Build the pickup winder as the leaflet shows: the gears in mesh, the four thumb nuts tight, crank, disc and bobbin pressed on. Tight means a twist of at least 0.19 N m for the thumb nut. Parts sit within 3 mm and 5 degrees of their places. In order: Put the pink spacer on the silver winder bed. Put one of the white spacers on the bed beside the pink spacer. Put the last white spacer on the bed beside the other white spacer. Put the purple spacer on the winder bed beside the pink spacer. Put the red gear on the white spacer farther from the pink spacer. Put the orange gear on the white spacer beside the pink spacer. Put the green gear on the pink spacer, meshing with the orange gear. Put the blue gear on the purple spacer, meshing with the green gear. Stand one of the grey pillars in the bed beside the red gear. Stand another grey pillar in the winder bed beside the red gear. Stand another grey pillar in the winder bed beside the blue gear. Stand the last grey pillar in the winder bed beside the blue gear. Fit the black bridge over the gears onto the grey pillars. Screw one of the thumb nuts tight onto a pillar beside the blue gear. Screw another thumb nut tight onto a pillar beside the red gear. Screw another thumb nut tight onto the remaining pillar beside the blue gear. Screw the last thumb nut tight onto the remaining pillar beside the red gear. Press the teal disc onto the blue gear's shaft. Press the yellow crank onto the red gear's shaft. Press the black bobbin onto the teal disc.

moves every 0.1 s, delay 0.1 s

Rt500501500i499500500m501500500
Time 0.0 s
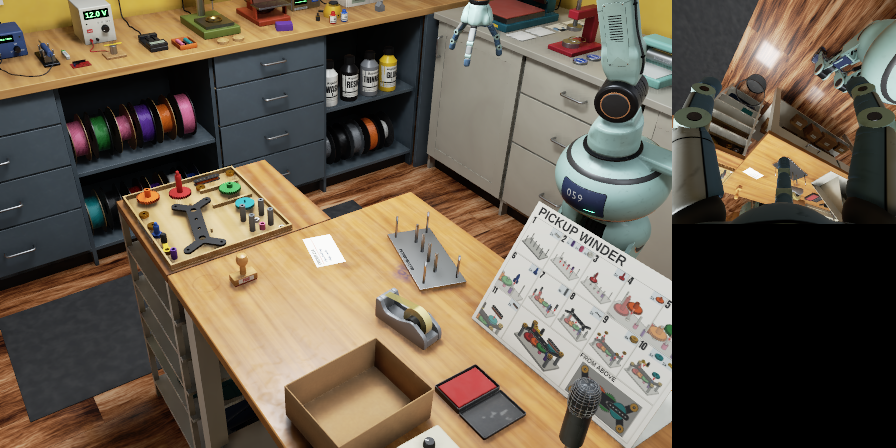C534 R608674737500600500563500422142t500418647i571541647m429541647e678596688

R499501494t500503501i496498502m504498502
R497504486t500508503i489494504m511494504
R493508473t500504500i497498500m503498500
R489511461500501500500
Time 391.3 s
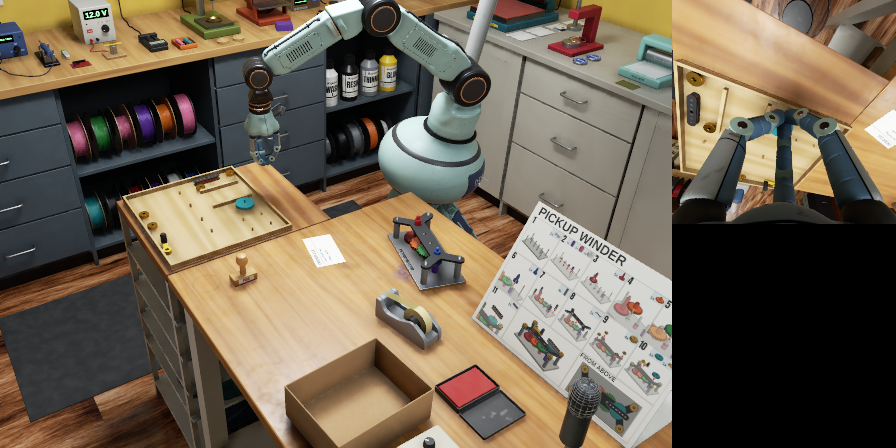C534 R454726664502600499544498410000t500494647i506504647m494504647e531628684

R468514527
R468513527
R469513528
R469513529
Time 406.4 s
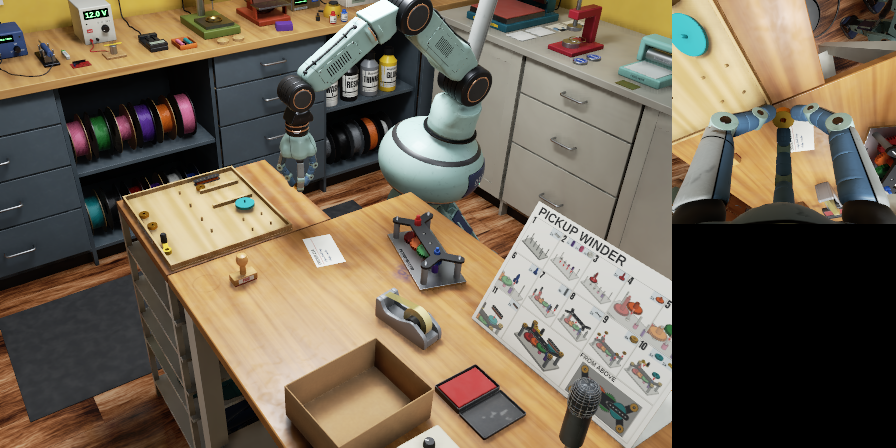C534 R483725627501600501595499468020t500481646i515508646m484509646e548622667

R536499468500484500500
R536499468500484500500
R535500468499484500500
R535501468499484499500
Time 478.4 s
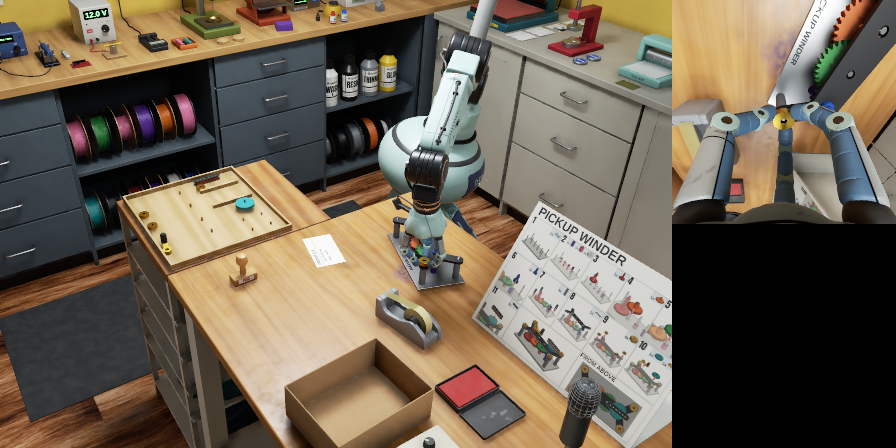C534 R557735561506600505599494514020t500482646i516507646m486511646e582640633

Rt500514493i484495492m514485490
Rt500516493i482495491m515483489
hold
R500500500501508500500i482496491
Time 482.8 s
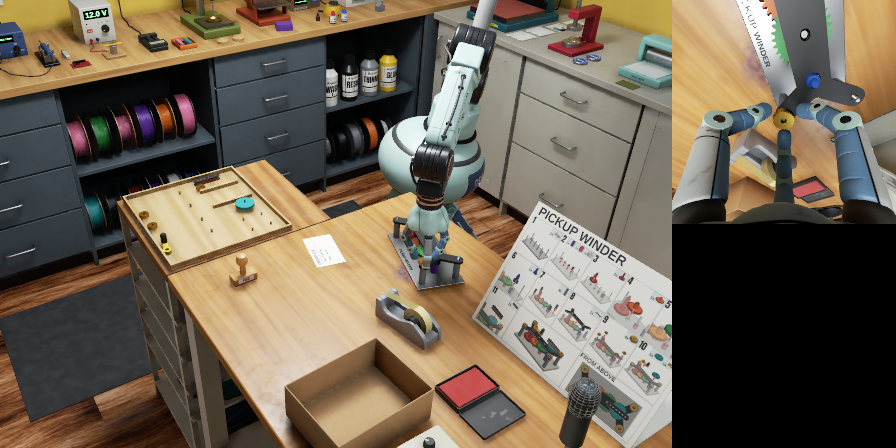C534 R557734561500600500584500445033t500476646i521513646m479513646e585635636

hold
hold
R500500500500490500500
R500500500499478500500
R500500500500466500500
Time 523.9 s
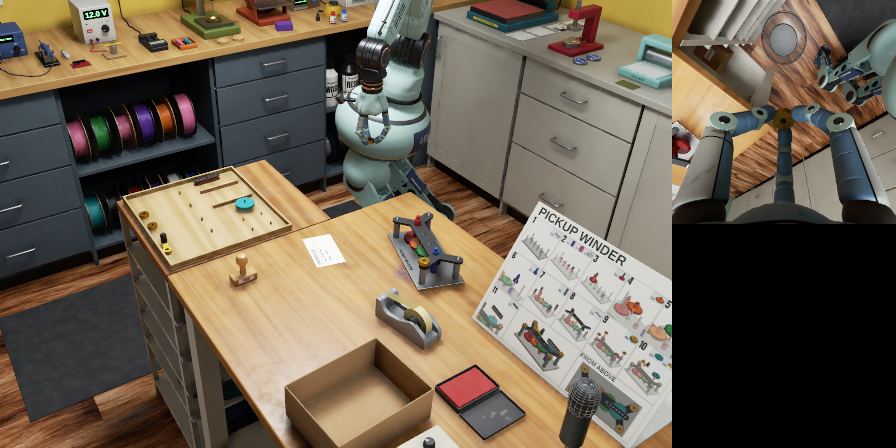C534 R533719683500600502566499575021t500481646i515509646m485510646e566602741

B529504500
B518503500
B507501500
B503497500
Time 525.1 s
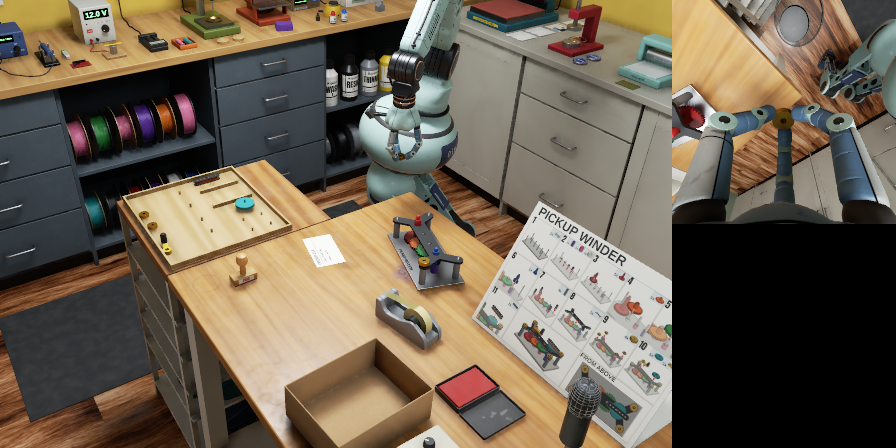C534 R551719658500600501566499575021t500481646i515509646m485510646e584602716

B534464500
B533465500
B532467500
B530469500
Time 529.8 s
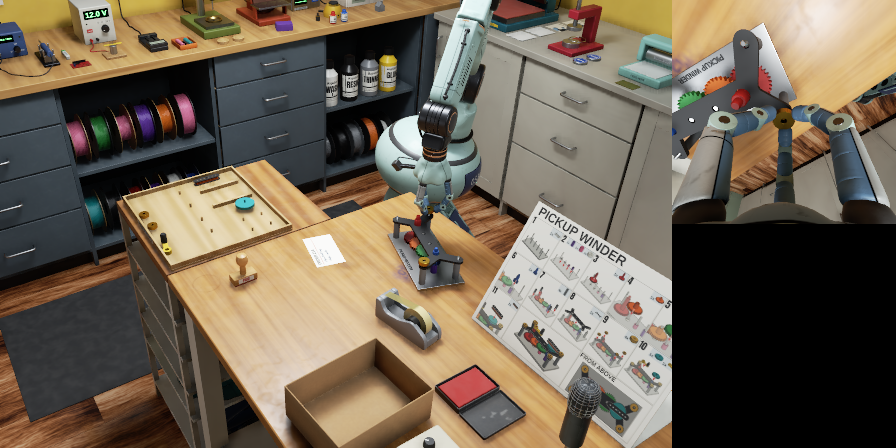C534 R566733614500600501565499576021t500481645i515510646m485511646e594607665

R500501500
R500501500
R500501501
Ri490496495
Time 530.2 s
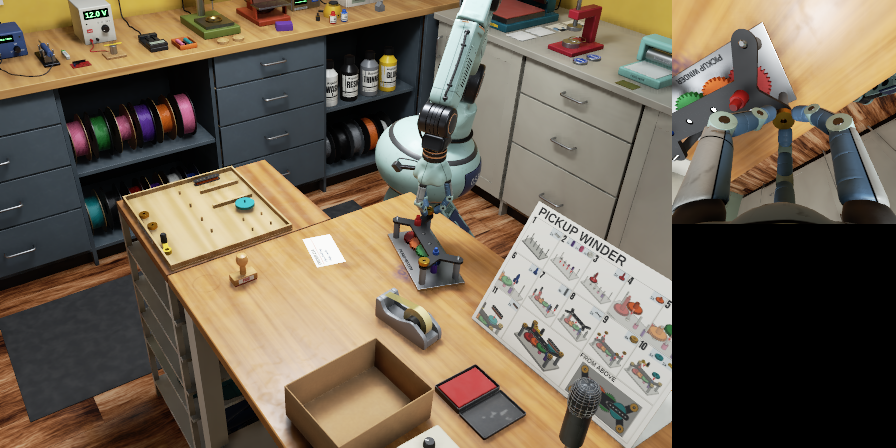C534 R566734614500600501565499576021t500481645i515510646m484511646e594607664

Ri491497496
Rt500507497i490496495m511495495
R500500500t500508496i489495494m512494494
Rt500509496i488494494m513494493
Rt500507497i490495495m511495495
Rt500505498i492496496m509496496
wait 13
R500500501500502500500
R500500501500511500500
R500500500500523500500
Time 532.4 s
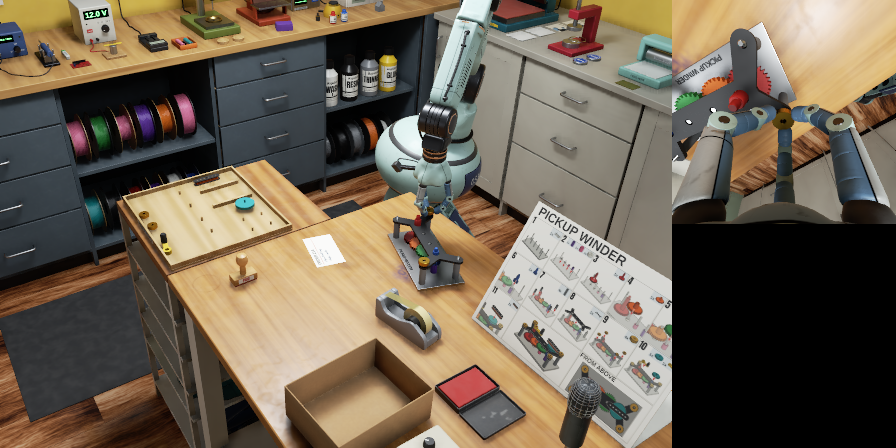C534 R566734614500600501568499574021t500481645i515509646m484511646e594607664

R500500500500536501500t500507497i491496496m510495495
R500500500500546501500t500506498i492497497m509495496
R500500500500550501500t500506497i491497496
R499501500501552501500t500507497i489496495m510493495
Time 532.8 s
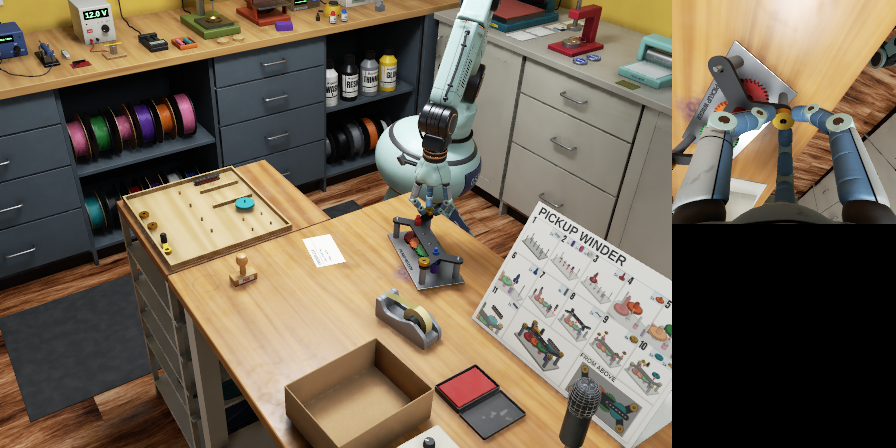C534 R566734614500600501594499534021t500481645i515509646m485511646e594607664

R499501500501552500500t500508496i488495494m512492494
R500500500500552501500m513492493
R500500500500552501500i488494494
R499500500500552501500
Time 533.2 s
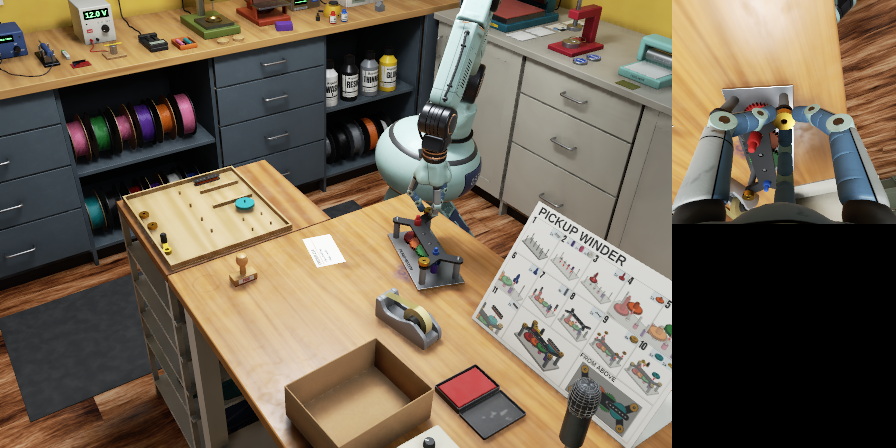C534 R566734614500600502591501458021t500482645i515510646m485511646e594607664

R499500500500552501500
R499500501500552501500
R499500500500553500500
R499500500500552500500
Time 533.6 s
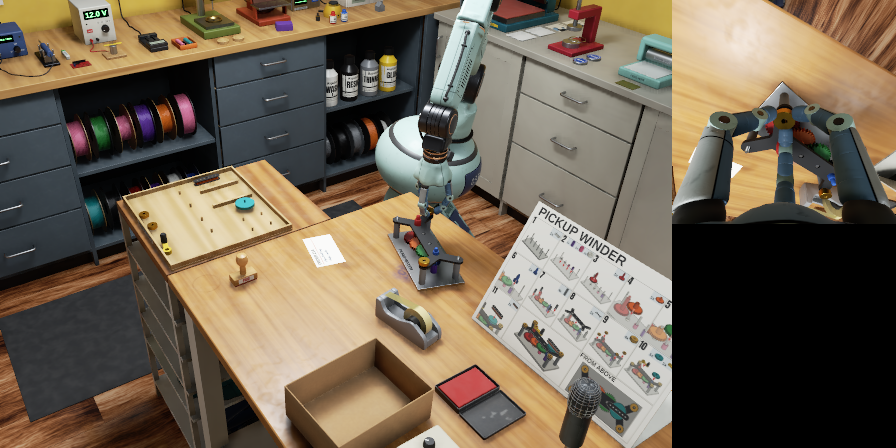C534 R566734614500600501535501406021t500482645i515510646m485511646e594607664

R499500500501552501500
R500500500501552501500
R500500501500552501500i486494493m511492494
R499500501500551501500
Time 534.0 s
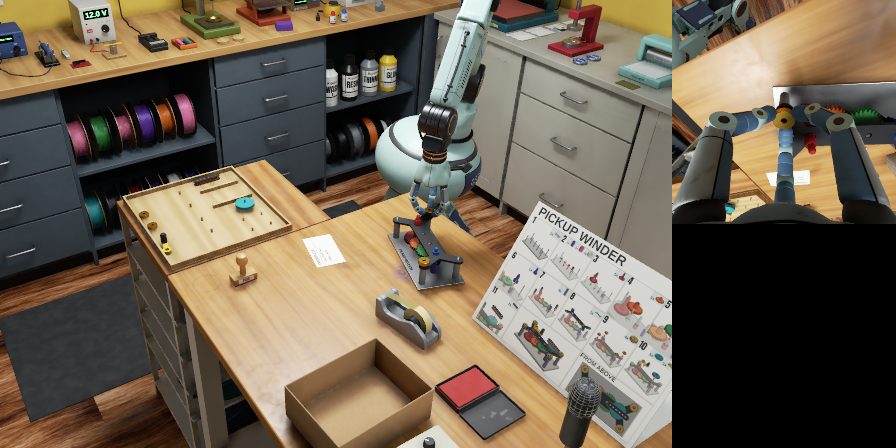C534 R566734614500600502459502409020t500482645i515510646m486511646e594607664

R499500501500552501500
R500500500500552500500
R500500500500552500500
R500500501501552501500
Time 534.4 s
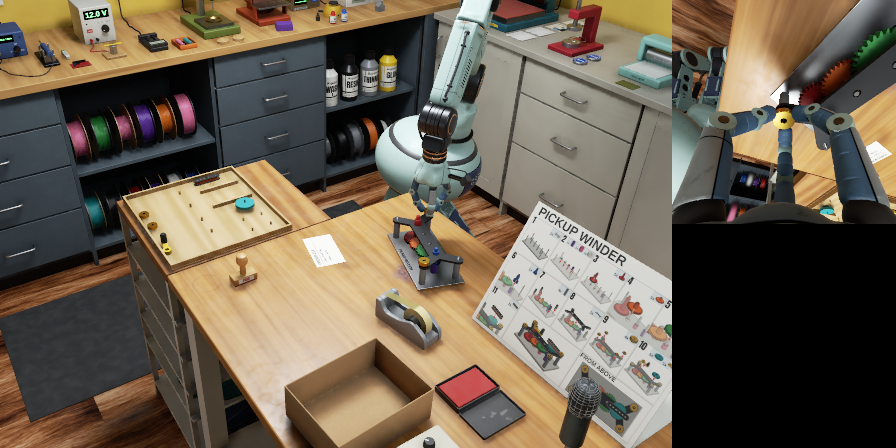C534 R566734614501600501407501464020t500481645i515510646m485510646e594607664

R500500501501552501500
R500500501500552501500
R500500501500553501500
R500499501500552501500
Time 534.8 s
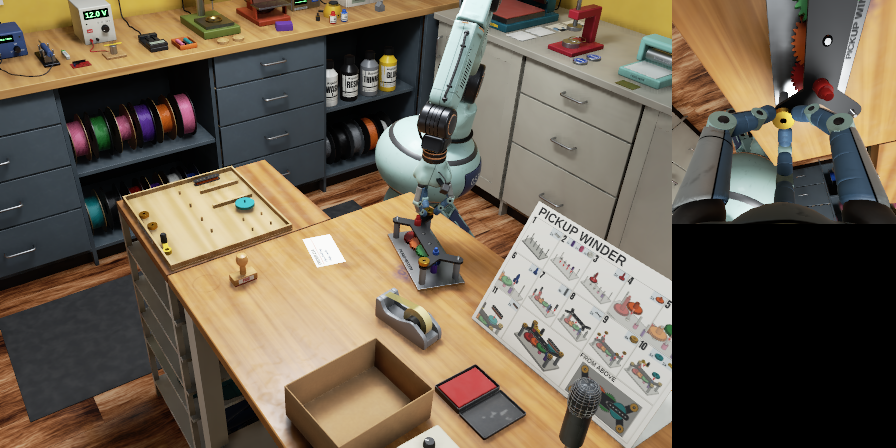C534 R566734614500600501408500540020t500481645i515510646m485510646e594607664

R500499500500552501500
R500500500500552501500
R500499500500552501500
R500499500500550500500
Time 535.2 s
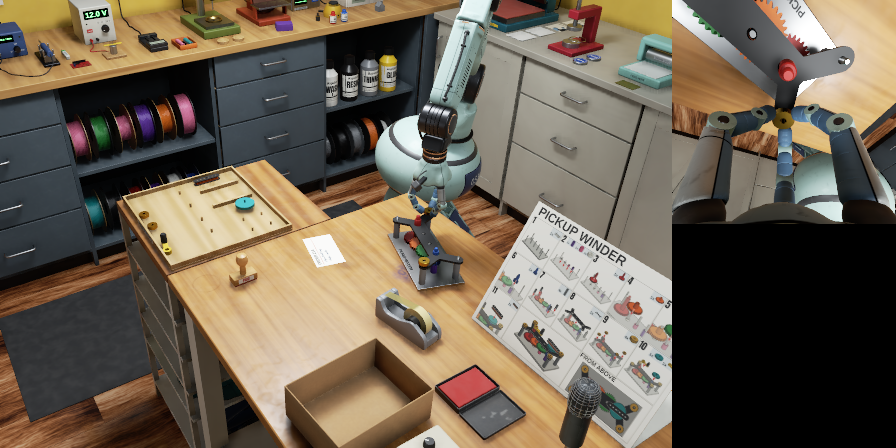C534 R566734614500600501463499593020t500481645i515510646m485510646e594607664

R500500500500542500500
R500500500500530501500
R500499500501516501500t500507497i490496495m510494495
Rt500505498i492497496m508496496
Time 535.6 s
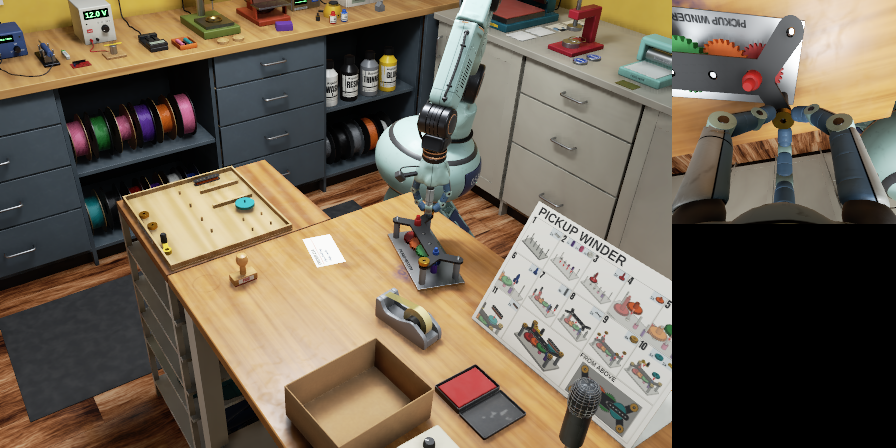C534 R566734614500600501526499596020t500481645i515510646m485510646e594607664

Rt500506498i491496496m508495496
Rt500507497i489495495m510494495
Rt500505498i492496496m508495496
Rt500506498i491496496m509495496
Rt500507497i490495495m510494495
Rt500506498i491496496m509495496
R500500500i492496497
Rt500507497i491495495m510495495
Rt500505498i492496496m509495496
Rt500504498i494497497m506496497
Rt500501499i498499499m502499499
Rt500499500i501501500m499501500
Rt500497500i502501500m498501500
Rt500498500i502501500
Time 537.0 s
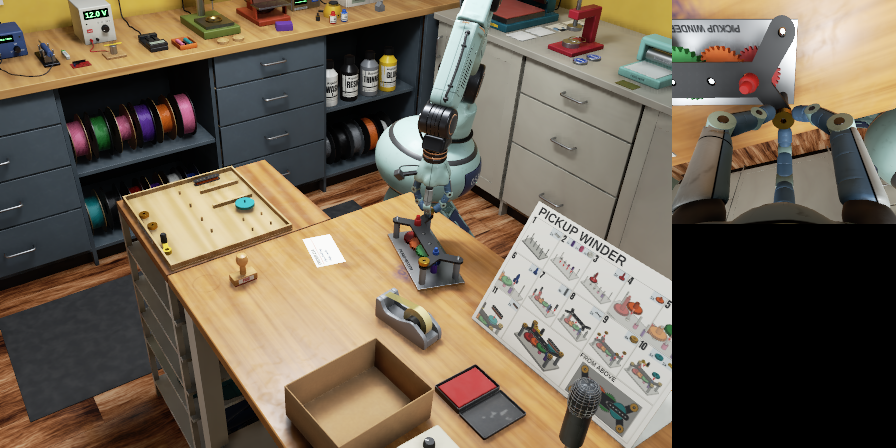C534 R566734614500600502528498596024t500480645i516511646m483511646e594607664

hold
Rt500501500i502501500m499501500
Rt500500501i502501500m498501500
Rt500499501i502501500m498500500
Ri502500500
hold
Rt500499500m499500500
R500497500
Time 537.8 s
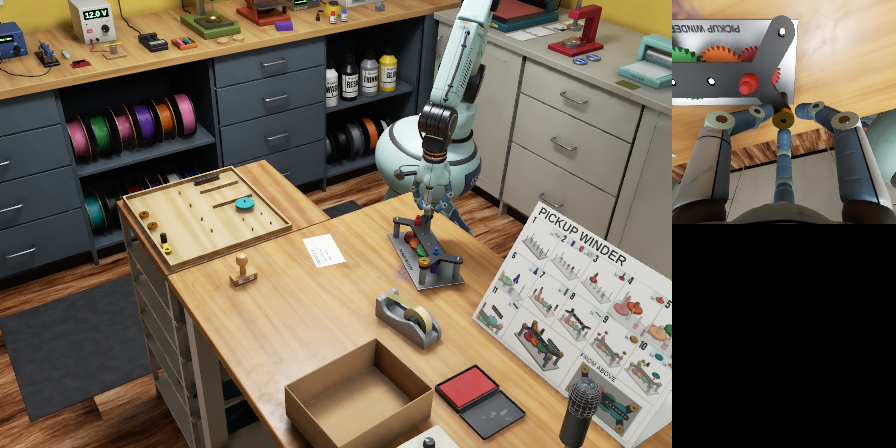C534 R566734614500600502528498596030t500477646i520512646m480512646e594607664

R499495500500499500500
R499496500500490499500
R500499500500478499500
R501500500500464499500
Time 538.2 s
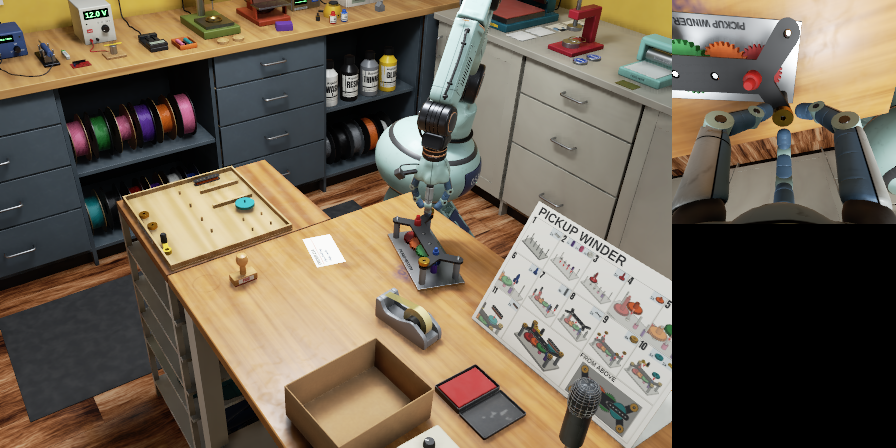C534 R566732614501600502512498599031t500477646i520512646m480512646e594606665

R501501500499454499500
R500500500499450499500
R500500501500449499500
R500500500500449499500
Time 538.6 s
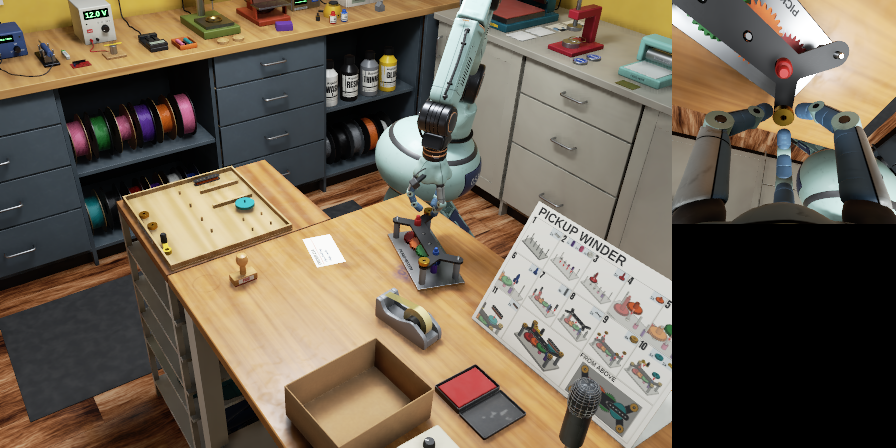C534 R566732614501600502452499588031t500477646i520512646m480512646e594606665

R500500500500448499500
R500500500500448499500
R500500500500449499500
R500500500500450499500
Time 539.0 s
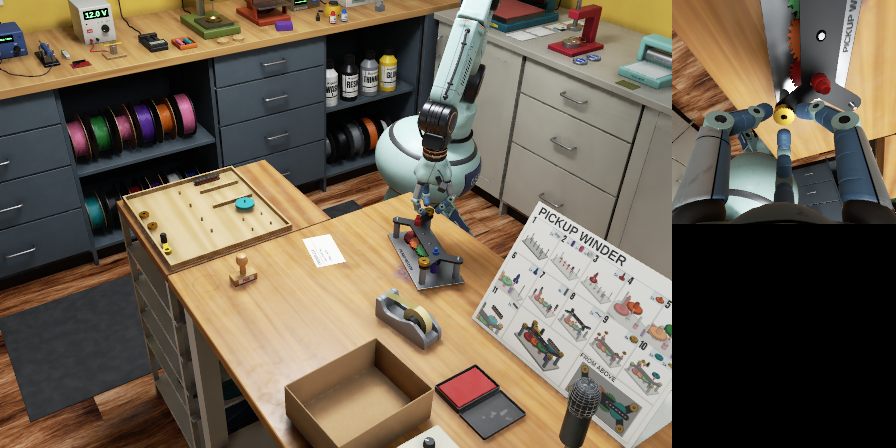C534 R566733614500600502402500519031t500477646i520512646m480512646e594606665

R499500500499449499500
R499500500499449499500
R500500500500449499500
R500500499500449500500
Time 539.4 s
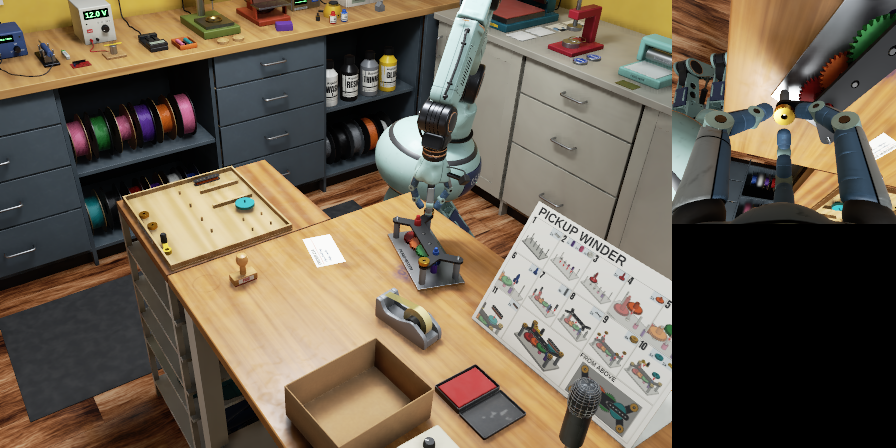C534 R566733614500600502411501455031t500477646i520512646m480512646e594606665

R500500499500448499500
R500500500500449499500
R500500501500448499500
R500500501500448499500
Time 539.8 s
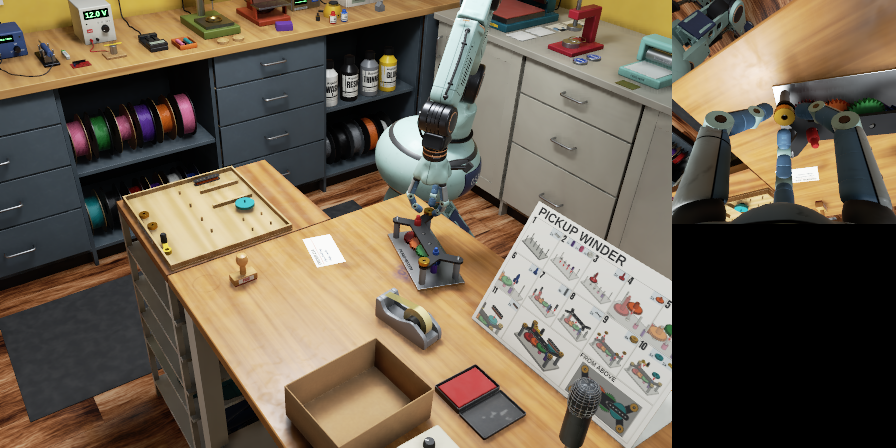C534 R566733614500600502478502403031t500477646i520512646m480512646e594606665

R501500500500449499500
R501500500500449500500
R500500500500449500500
R500500500500449499500
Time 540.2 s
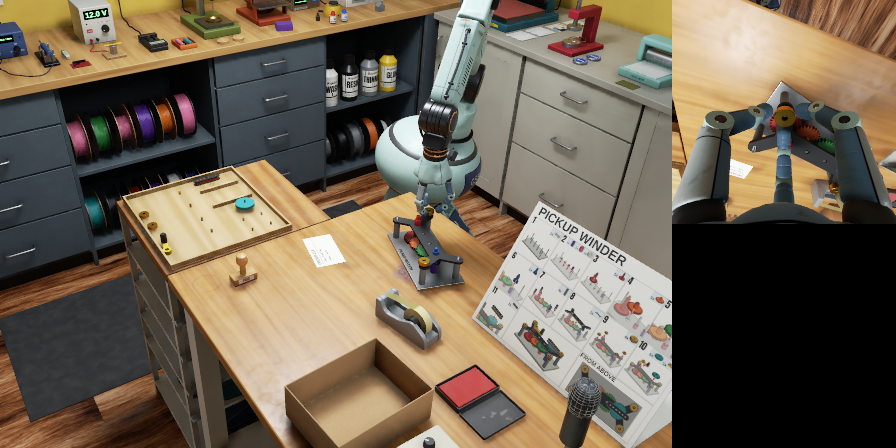C534 R566732614500600501543501410031t500477646i520512646m480512646e594606665

R500500500500449499500
R500500500500449499500
R500500500500449499500
R500500500500448499500
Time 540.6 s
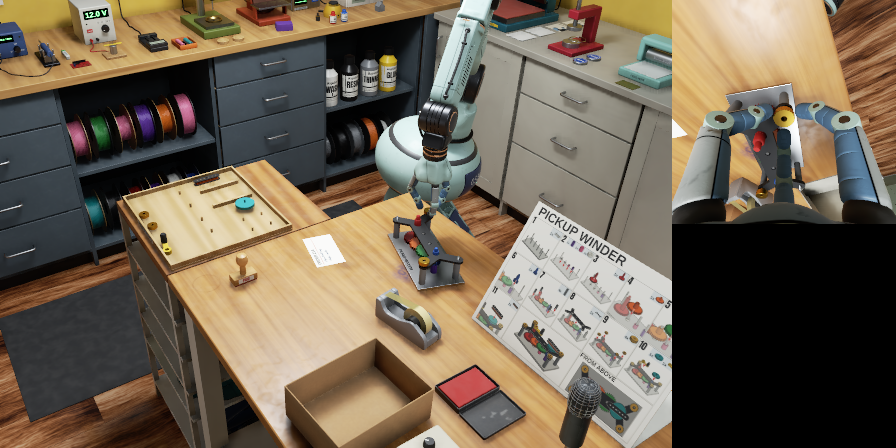C534 R566732614500600501596500474031t500477646i520512646m480512646e594606665

R500500500500448500500
R500500500500449500500
R500500500500450499500
R500500500500459499500
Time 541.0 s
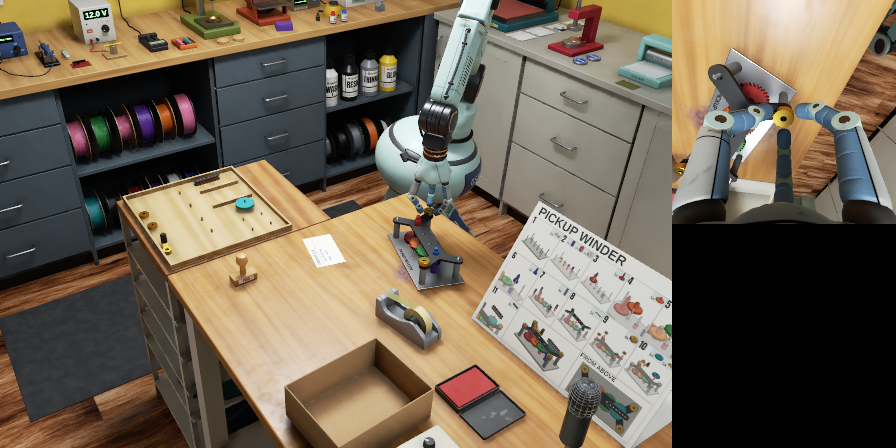C534 R566732614500600502592499540031t500477646i520512646m480512646e594606665

R500501500500471500500
R500503500500485500500
R500505500500495500500
R500504500
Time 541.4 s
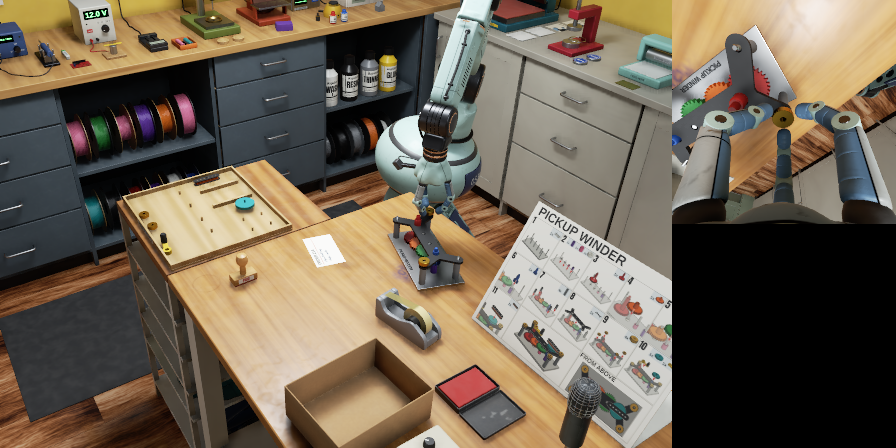C534 R566734614500600502571499570031t500477646i520512646m480512646e594607664

hold
hold
Rt500504500i496498500m504498500
hold
Rt500504500i496498500m504498500
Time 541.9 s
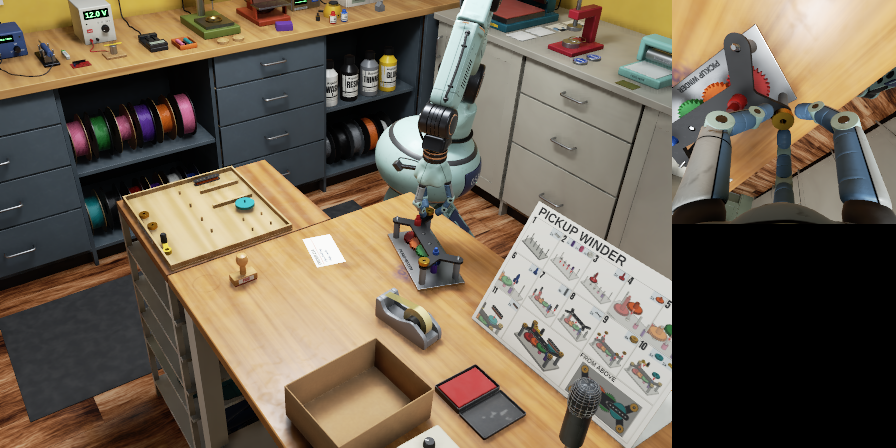C534 R566734614500600502571499570027t500479646i519511646m481511646e594607664

Rt500499500i496498500m504498500
Rt500502499i498498499m503498499
Rt500506498i494496497m507496497
Rt500508497i492495495m509495495
Rm509495495
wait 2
Ri492497497
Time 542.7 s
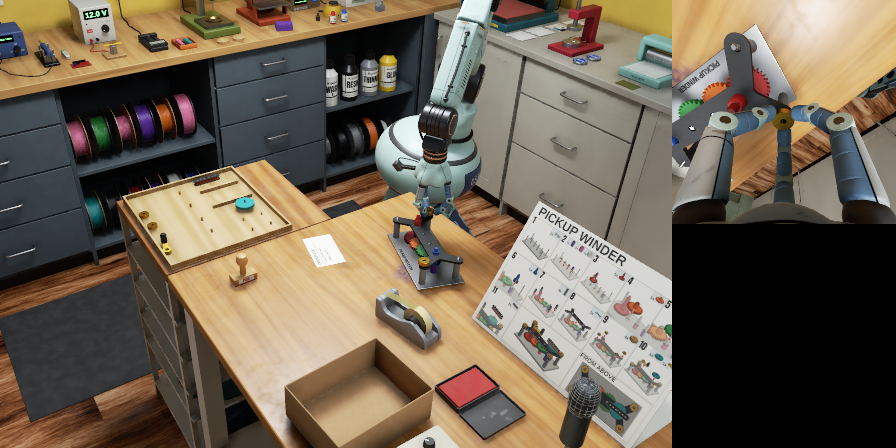C534 R566734614500600502571499570021t500481646i515509646m484510646e594607664

R500500500500502500500
R500500500500511500500
R500500500500522500500
R499500500500535500500
R499500500500546501500
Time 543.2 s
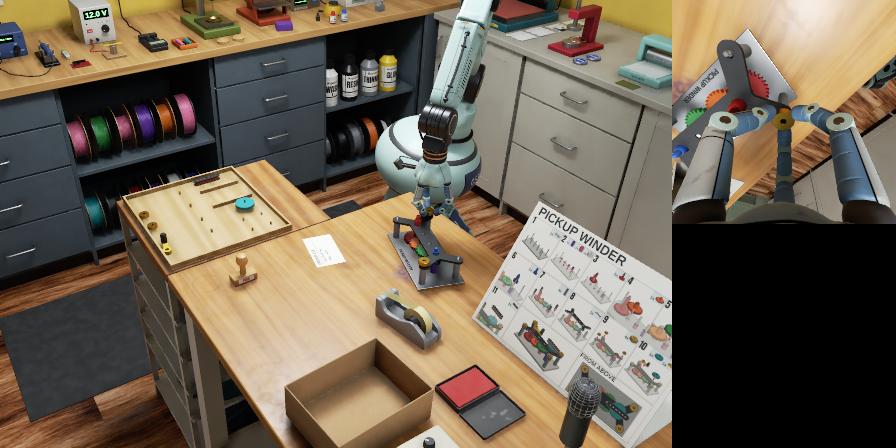C534 R566734614500600501585499552021t500481646i515509646m484510646e594607664

R500500500500551501500i491496496m509494496
R500500500500552501500t500507497i490494495m510492495
R500500500500550501500t500508496i489494494m511492494
R500500500500550501500i488493493m512491493
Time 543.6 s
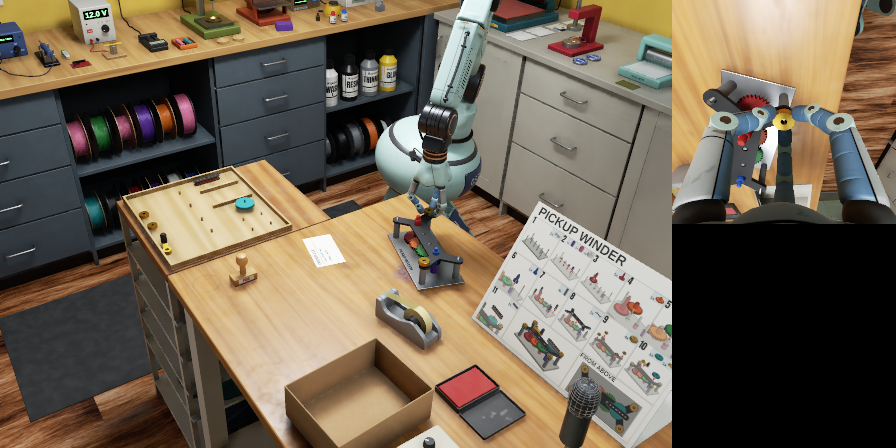C534 R566734614500600501599500488021t500482646i515509646m484510646e594607664

R500500500500551501500t500508496
R499500500500552501500i488494494
R499500500500551501500
R499499500500551501500
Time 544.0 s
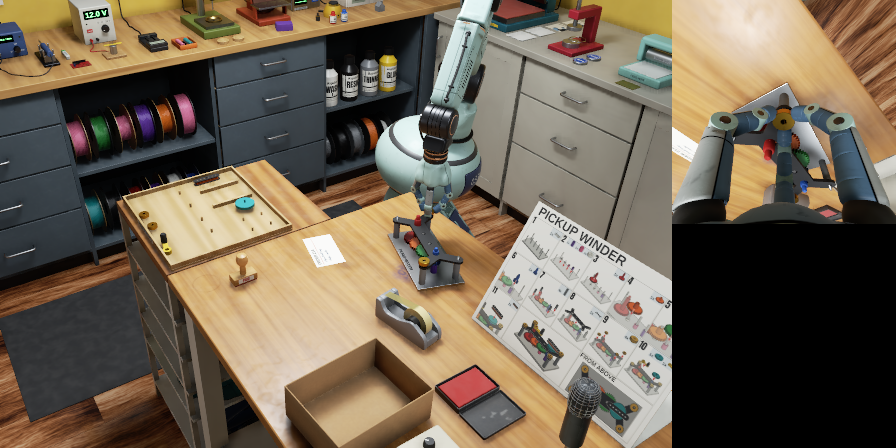C534 R566734614499600502556502417020t500482645i515509646m484510646e594607664

R499499500500551501500
R499500500499552501500
R499500501499552501500
R499499501500551500500
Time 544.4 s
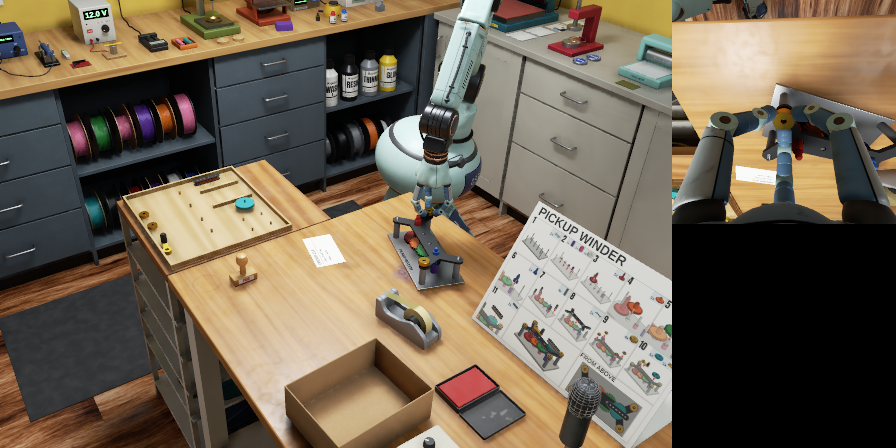C534 R566734614499600502492501400020t500482645i515509646m485510646e594607664

R499499500500551500500
R500499500500551501500i487495494m511493494
R500499501500550501500
R500499501500551501500
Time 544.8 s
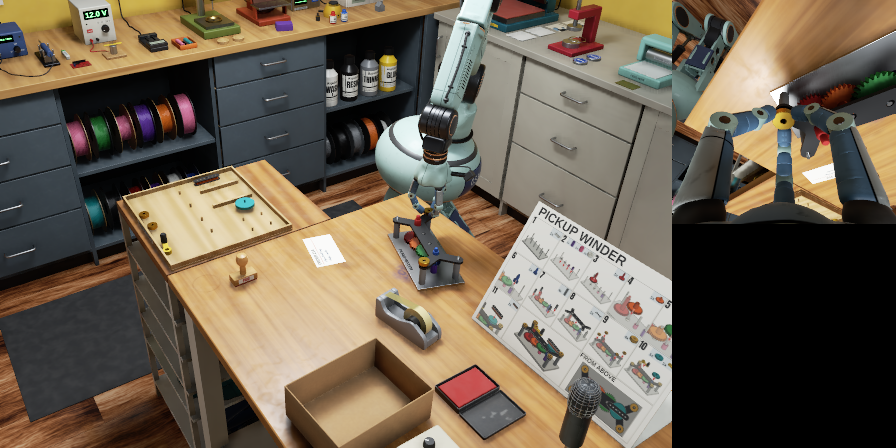C534 R566734614499600502420501440020t500481645i515509646m485510646e594607664

R500499501500552501500
R500499501500551501500
R500499501500551501500
R500499501500551500500
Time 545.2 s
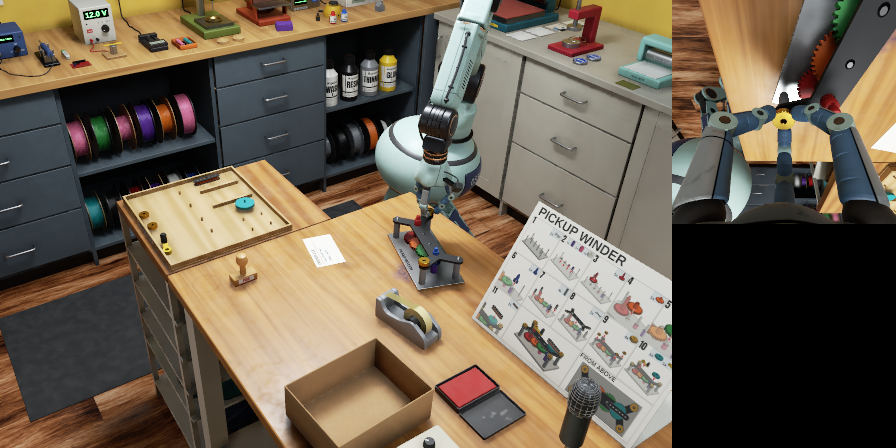C534 R566734614500600502400499504020t500481645i515509646m485510646e594607664

R500499501500551500500
R500499501500551501500
R500499501500552501500
R500499501500551501500
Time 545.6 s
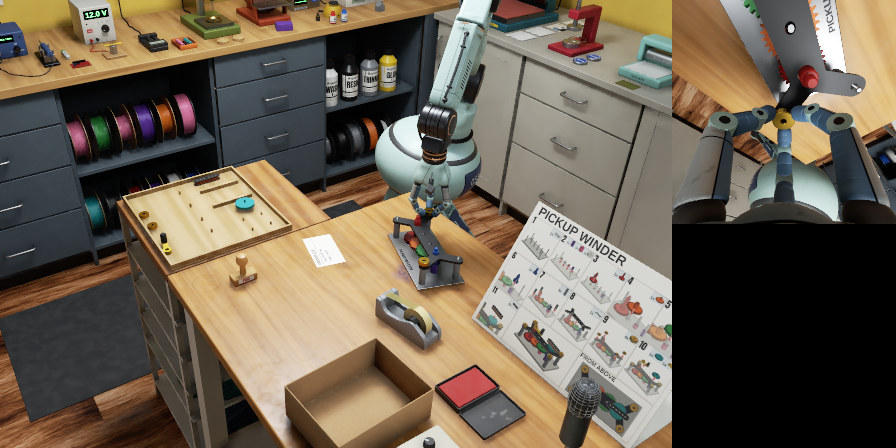C534 R566734614500600502431499573020t500481646i515509646m485510646e594607664

R500499501500551501500
R500499500500549501500
R500499500500541501500
R500499500500529500500
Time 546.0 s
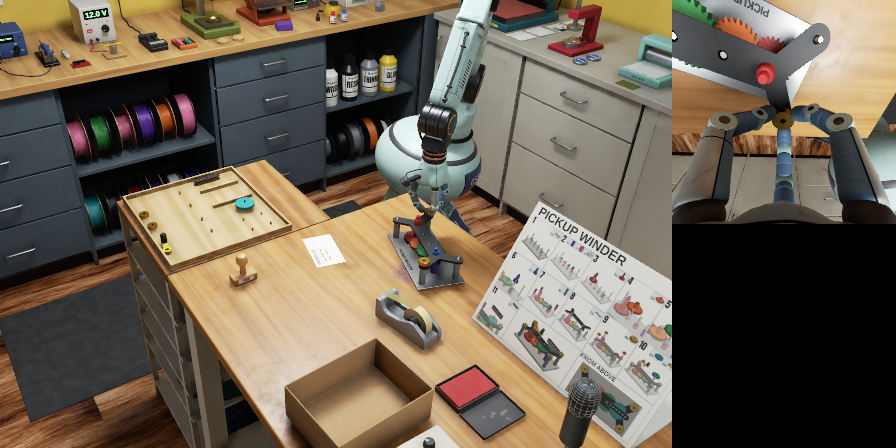C534 R566734614500600501500499600020t500481646i515509646m484509646e594607664

R500499500500516500500t500508497i490496495m510495495
Rt500506498i492497497m508496497
hold
hold
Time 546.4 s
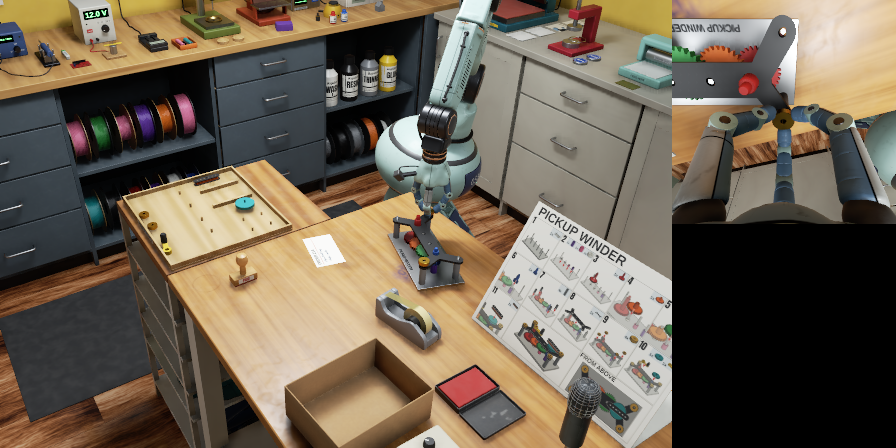C534 R566734614500600501527499596021t500481646i515509646m484510646e594607664

Ri492497496
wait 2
Rt500503499i496498498m504498498
Rt500499500i500500501m501500500
Rt500498500i502501500m498501500
Rt500497500i502502500m497501500
hold
Rt500499500i502501500m498501500
Ri502501500
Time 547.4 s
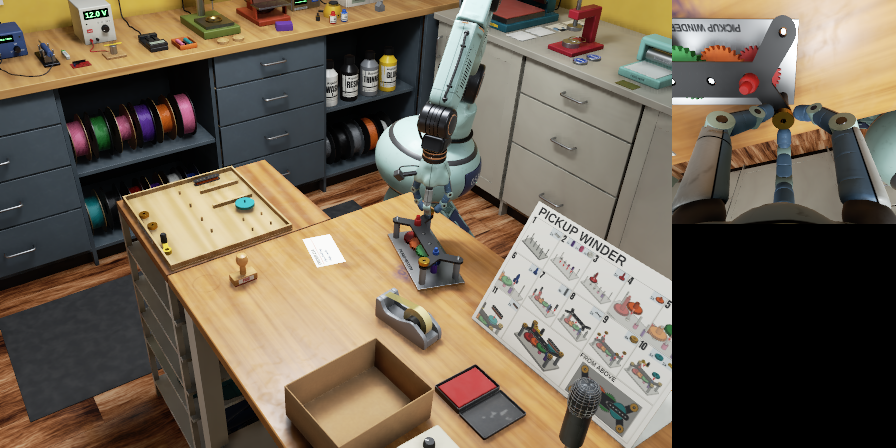C534 R566734614500600501527499596029t500478646i518512646m480512647e594607664

Rt500499500i502500500
Ri502500500
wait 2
R500497500
R500495500500498500500
R500496500500489500500
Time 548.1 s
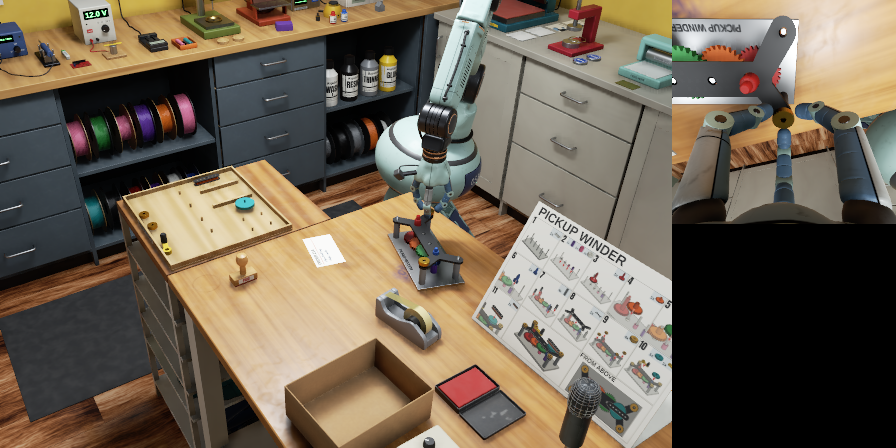C534 R566733614500600501526499597030t500477646i520512646m480512647e594607665

R500498500500478500500
R501500500500465500500
R501501500500454499500
R500501500500450499500
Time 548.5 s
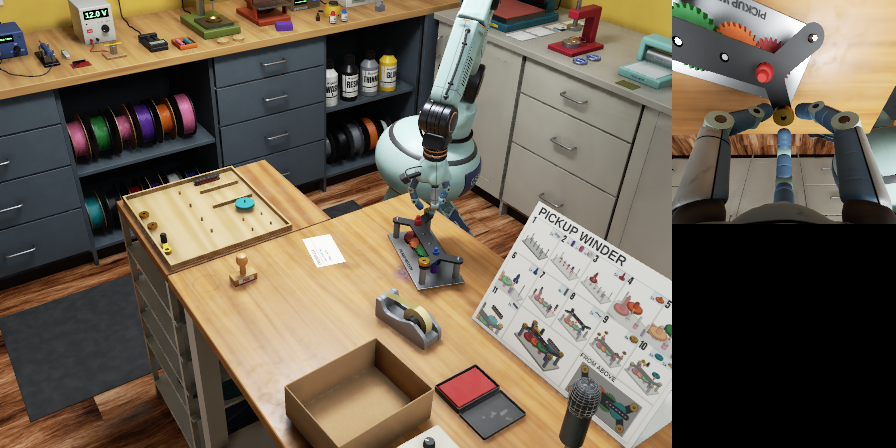C534 R566733614500600501477499597030t500477646i520512646m480512647e594606665

R499500500500449499500
R499500500500450499500
R500500500500449499500
R500500500500448500500
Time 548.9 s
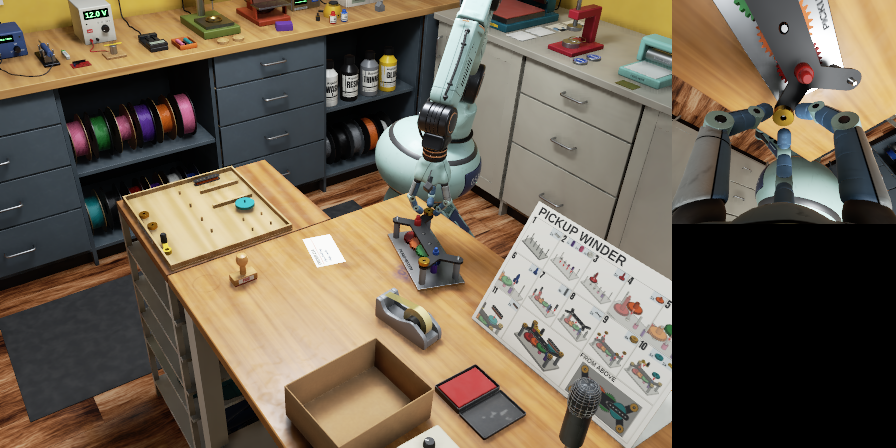C534 R566733614500600502416499555030t500477646i520512646m480512647e594607665

R500499500499449500500
R500499501500450499500
R500500501500450499500
R500500500500450499500
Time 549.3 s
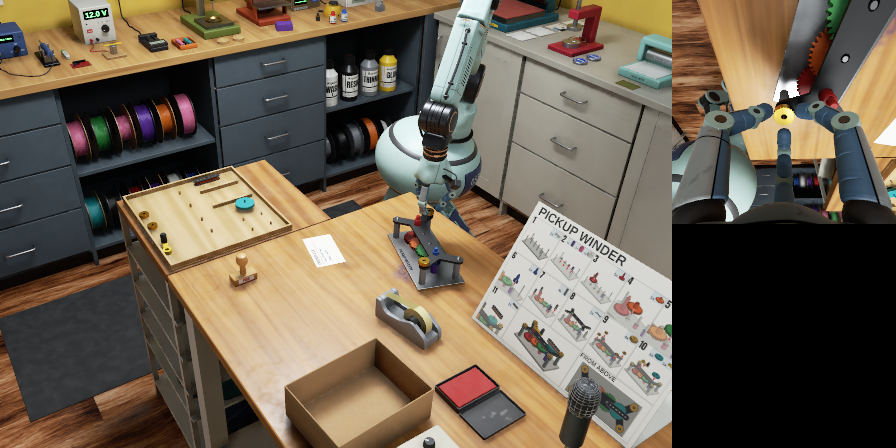C534 R566733614500600501402500481030t500477646i520512646m480512647e594606665

R500500499500449499500
R500500499500449499500
R500500500500449499500
R500500500500449499500
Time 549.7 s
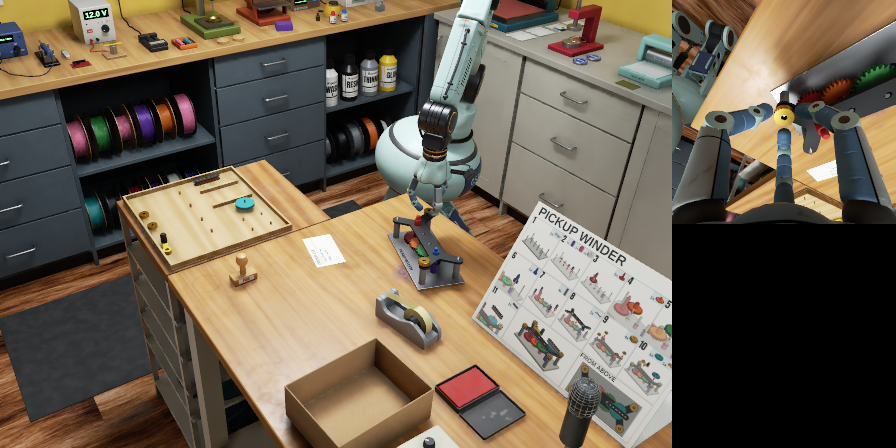C534 R566733614500600501443501418030t500477646i520512646m480512647e594606665

R500500500500449499500
R500500500500449500500
R500500500499449500500
R500500500500449499500
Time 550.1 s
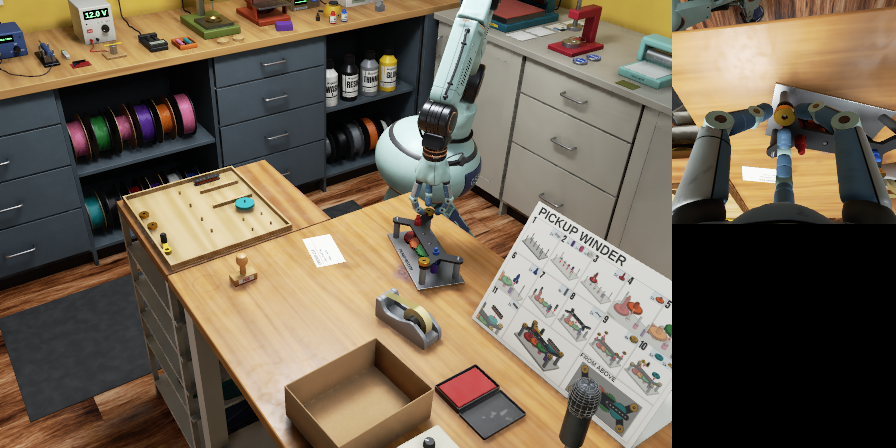C534 R566733614500600501505501400030t500477646i520512646m480512647e594606665

R500500500500449499500
R500500500500449499500
R500500500500448499500
R500500500500449500500
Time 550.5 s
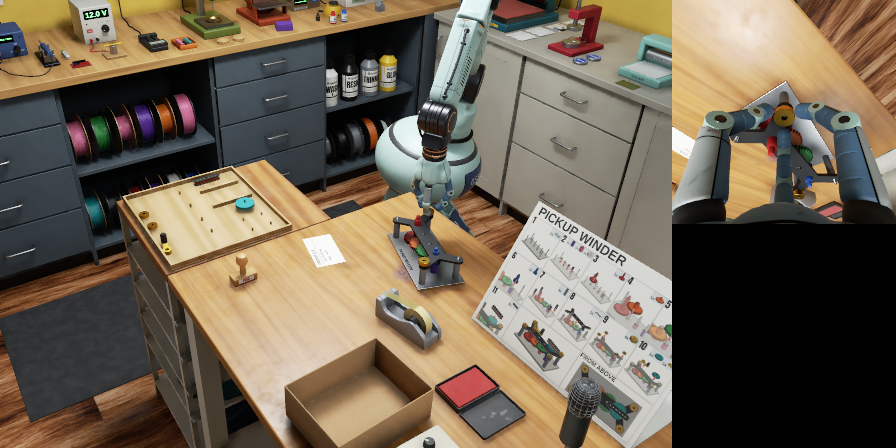C534 R566733614501600501573500432030t500477646i520512646m480512647e594606665

R500501500499449500500
R500500501500449499500
R500500501500449499500
R500500500500449499500
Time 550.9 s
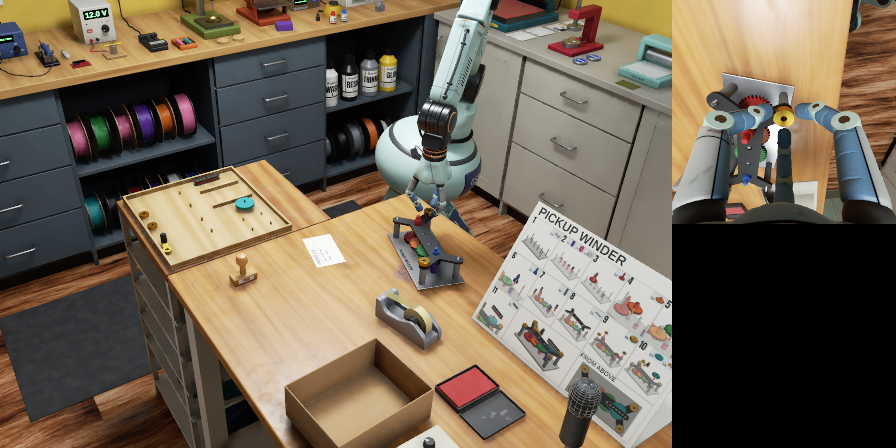C534 R566733614501600502600499502030t500477646i520512646m480512647e594606665

R500500500500451500500
R500500500499459500500
R500500500499471500500
R500503500500484500500
